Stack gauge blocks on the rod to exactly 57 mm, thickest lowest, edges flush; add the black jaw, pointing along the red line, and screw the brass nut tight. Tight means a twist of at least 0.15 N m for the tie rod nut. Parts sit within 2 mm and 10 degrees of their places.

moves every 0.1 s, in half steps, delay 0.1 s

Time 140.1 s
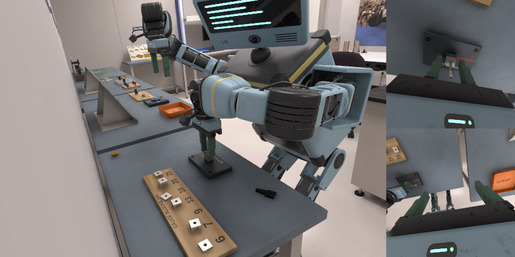C522 R465536490500600500454500589110e471517558 L503593430500600500455500589040e545540365

L499428494e509458504
L497444486
L494462462500502500500
L490478443
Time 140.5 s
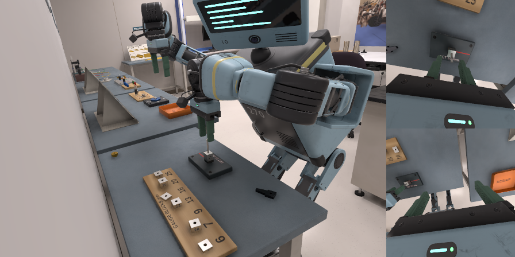C522 R465536490500600500454500589110e471517558 L502581427500600500456500590040e548533364

L493490447500502500500
L493498457
L490502450500504500500
L488504429500506500500
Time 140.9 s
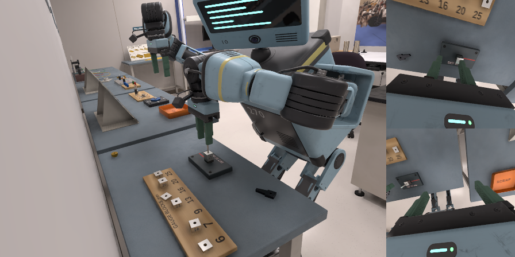C522 R465536490500600500454500589110e471517558 L501579415500600500458499591040e553535359

L483510404500506500500
L480516387498508499500e542516470
L480522380498510499500e543516471
L479524377499510502500
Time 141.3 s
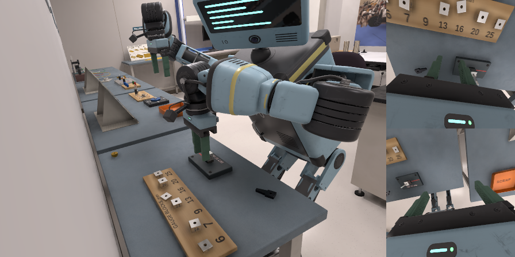C522 R465536490500600500454500589110e471517558 L497583392500600501463500593040e562539352

L480528380499510502500
L478532382499508502500
L481538396497508501500
L484540412497506501500
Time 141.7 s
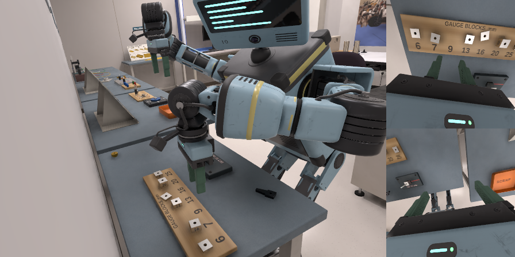C522 R465536490500600500454500589110e471517558 L493588370500600501469499595040e567544349

L489534442500504500500e505508496
Re498504499 L495524465500502500500e501504498
L496510485
L498502496
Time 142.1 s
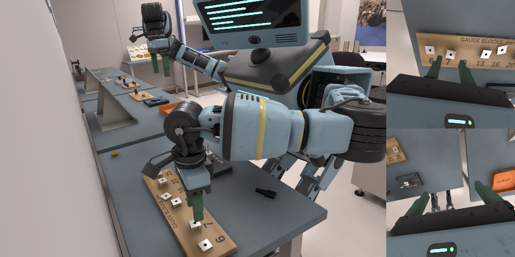C522 R465536490500600500454500589110e471517558 L491595358500600501472499596040e568547348

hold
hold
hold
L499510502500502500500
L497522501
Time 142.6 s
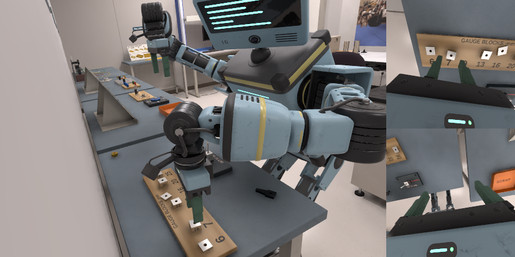C522 R465536490500600500454500589110e471517558 L491596358500600500472500596040e568547348

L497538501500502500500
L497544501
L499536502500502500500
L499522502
